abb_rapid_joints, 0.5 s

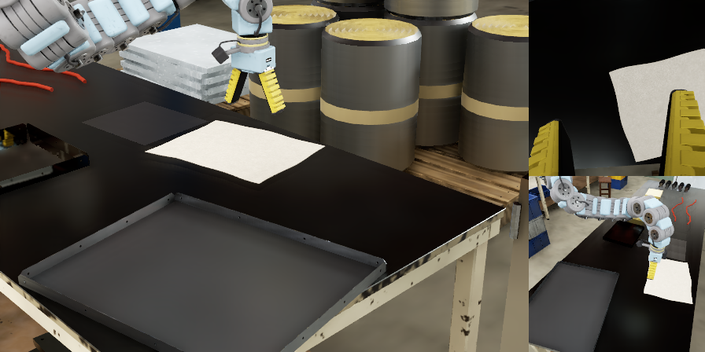R joints 33 10 -33 21 -64 -39 -36, 649 -42 170, 0 0 -100, -17 99 0, 92. Torso joints 372. Camera -415 -1233 729, 61 67 -41, 73 -68 -2
MoveAbsJ [32.9,9.8,-33.4,21.0,-64.2,-38.9,-36.4], vmax, fine, tool0;
g_MoveTo 91.9;
Set_torso [371.8];

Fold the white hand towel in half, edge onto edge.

MoveAbsJ [32.6,9.9,-33.6,21.1,-64.7,-39.1,-36.6], vmax, fine, tool0;
g_MoveTo 92.0;
Set_torso [313.9];
